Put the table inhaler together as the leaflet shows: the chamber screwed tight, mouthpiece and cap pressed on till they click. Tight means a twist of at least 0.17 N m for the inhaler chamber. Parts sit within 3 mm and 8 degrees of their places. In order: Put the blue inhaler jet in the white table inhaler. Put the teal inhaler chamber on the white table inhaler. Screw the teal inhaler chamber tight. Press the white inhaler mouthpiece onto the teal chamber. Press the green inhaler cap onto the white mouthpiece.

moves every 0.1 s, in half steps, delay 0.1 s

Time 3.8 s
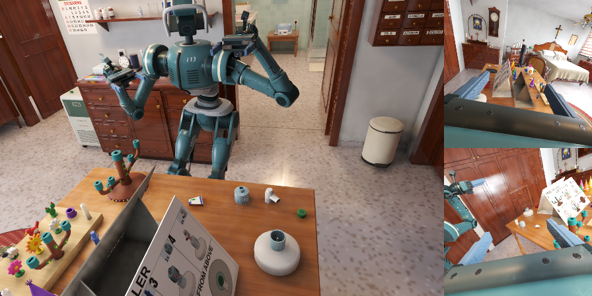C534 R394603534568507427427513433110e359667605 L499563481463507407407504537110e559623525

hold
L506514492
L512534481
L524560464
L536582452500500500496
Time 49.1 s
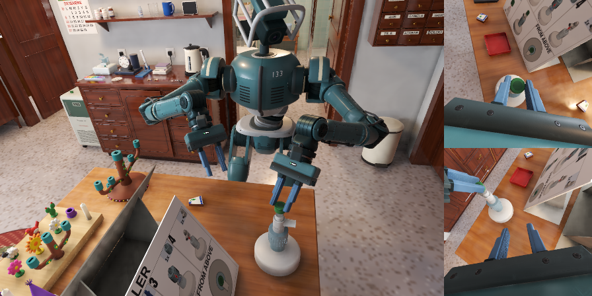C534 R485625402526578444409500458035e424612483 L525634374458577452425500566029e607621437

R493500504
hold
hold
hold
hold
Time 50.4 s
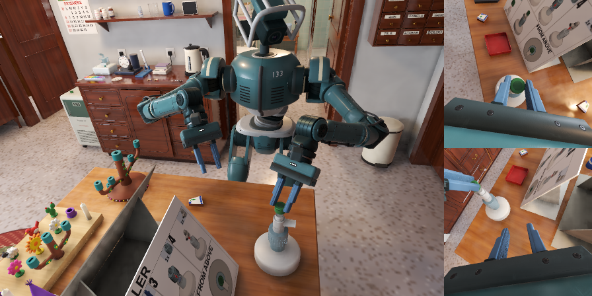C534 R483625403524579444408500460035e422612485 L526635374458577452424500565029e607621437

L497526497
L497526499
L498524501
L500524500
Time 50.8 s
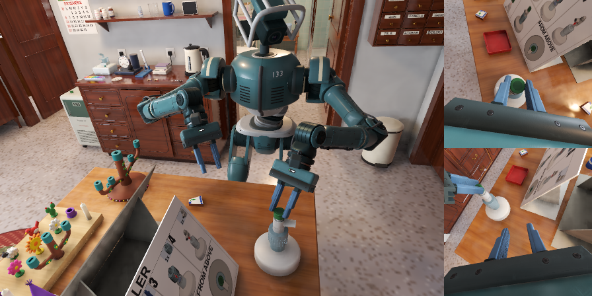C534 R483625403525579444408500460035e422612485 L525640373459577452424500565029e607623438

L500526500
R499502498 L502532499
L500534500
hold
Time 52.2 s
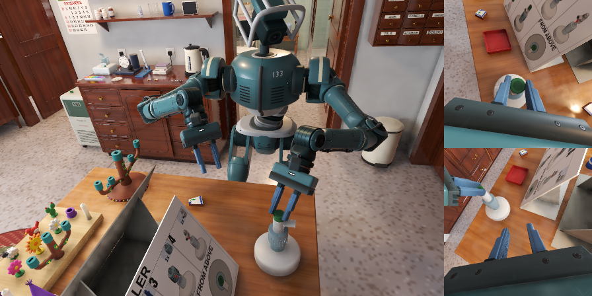C534 R483625403524579444408500460035e423612485 L525642373458577451424500565028e608624438

hold
L500500500502500499514
hold
hold
hold
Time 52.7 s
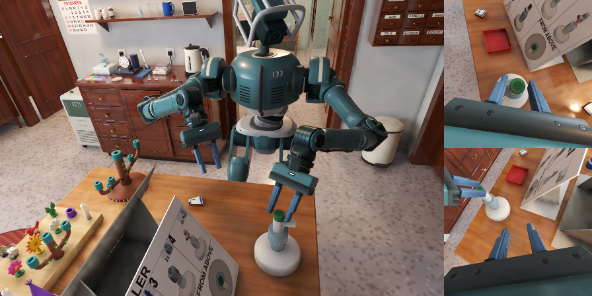C534 R483625403525579444408500460035e423612485 L525642373458577452424500565042e608624438

L501490502
L503472508
L508460529
L514460559
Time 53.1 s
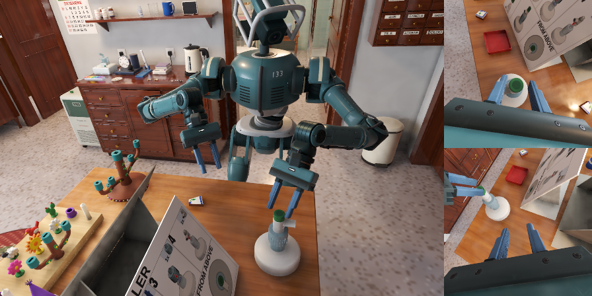C534 R483625403525579444408500460035e423612485 L525638375459577452424500565042e608623438

L519468580
L525478591
L526484595
L523490592
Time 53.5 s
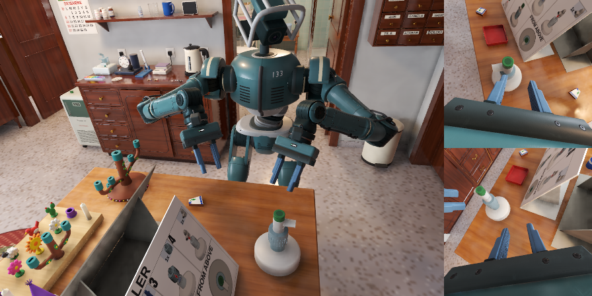C534 R483625403525579444408500460035e423612485 L530631393458577451424500565042e616622440

L517494574
L511496551
L505498528
L501500510499500498500
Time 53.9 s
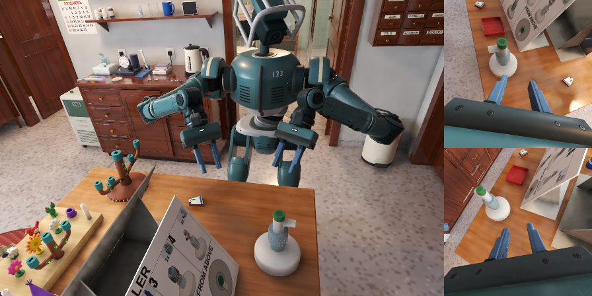C534 R483625403525579444408500460035e423612485 L533629407458577451424500565042e622622443

L501500502
hold
hold
L500500500
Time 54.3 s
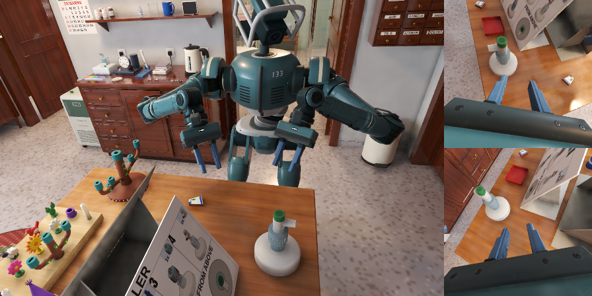C534 R483625403524579444408500460035e423612485 L533629408459577451424501565042e622622443

hold
hold
hold
hold
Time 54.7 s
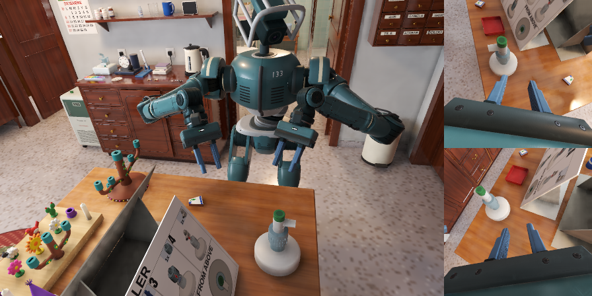C534 R483625403524579444408500460035e423612485 L533629408459577451424501565042e622622443

hold
hold
hold
hold
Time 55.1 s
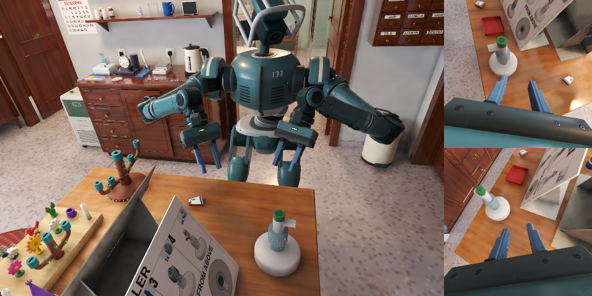C534 R483625403524579444408500460035e423612485 L533629408459577451424501565042e622622443

done
